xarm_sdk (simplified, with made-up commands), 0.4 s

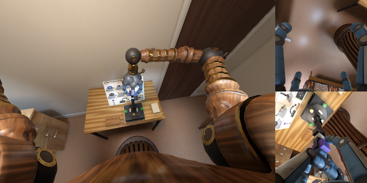R 467 -17 413, -18 8 -98, -98 6 19, 0, tips 0 33 116, 29 0 184, 0 -8 148, -30 -2 185. L -1 673 420, 0 -1 -100, 95 -32 1, 195, tips 0 110 179, 110 0 179, 0 -110 179, -110 0 179. Base. Camera 104 -6 987, 54 -7 -84, -13 -99 0
right.set_servo_cartesian([467.3, -17.2, 413.0, 169.3, 3.7, -94.2])
right.set_gripper_position(0)
right.move_thumb(0.0, 33.1, 116.3)
right.move_index(28.8, 0.1, 184.4)
right.move_middle(-0.1, -7.8, 148.1)
right.move_ring(-29.7, -1.5, 185.1)
left.set_servo_cartesian([-0.5, 673.4, 420.5, 179.6, 0.3, 71.3])
left.set_gripper_position(850)
left.move_thumb(0.0, 109.8, 178.8)
left.move_index(109.8, 0.0, 178.8)
left.move_middle(0.0, -109.8, 178.8)
left.move_ring(-109.8, 0.0, 178.8)
base.move(0.0, 0.0, 0.0)

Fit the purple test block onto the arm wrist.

right.set_servo_cartesian([468.6, -17.0, 412.4, 169.1, 3.6, -94.2])
right.move_thumb(0.0, 34.0, 120.4)
right.move_index(19.6, 0.0, 181.3)
right.move_middle(0.0, -14.4, 145.1)
right.move_ring(-19.6, -0.9, 181.9)
left.set_servo_cartesian([0.9, 673.4, 420.6, 179.6, 0.3, 71.2])
